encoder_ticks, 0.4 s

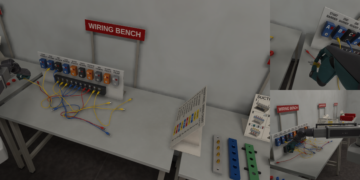R joints -44 90 88 -16 -57 59, 557 465 130, -6 30 -95, 99 -6 -8, 0, tips 18 35 104, 20 58 104, 7 32 70, -8 28 64, -17 31 57. Torso joints 680. Base. Camera -71 -984 1047, 68 44 -58, 58 -81 6
1547,3068,88,1864,1397,2717,0,18,35,104,20,58,104,7,32,70,-8,28,64,-17,31,57,680,0,0,2048

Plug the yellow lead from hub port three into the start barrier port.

1496,3088,149,1663,1197,3152,0,19,46,98,22,47,97,7,33,71,-9,29,63,-17,31,57,680,0,0,2048
